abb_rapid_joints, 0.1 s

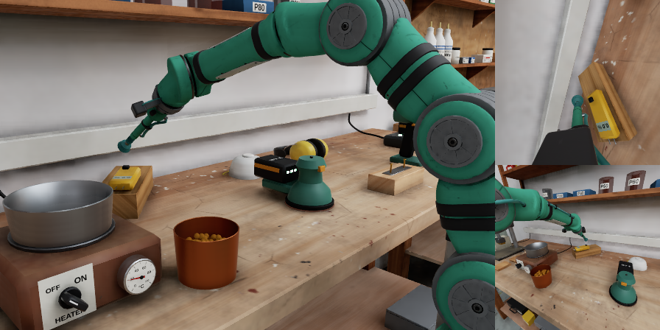R joints 87 15 23 71 -5 20 62, 100 -828 1042, 4 -81 -59, -41 52 -75, 40. Torso joints 431. Camera 648 138 1276, -69 -68 -25, -70 71 1
MoveAbsJ [87.2,15.4,22.5,70.5,-5.1,20.3,61.9], vmax, fine, tool0;
g_MoveTo 40.0;
Set_torso [430.8];

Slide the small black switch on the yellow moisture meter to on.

MoveAbsJ [87.2,11.2,21.1,72.4,-6.2,24.8,60.7], vmax, fine, tool0;
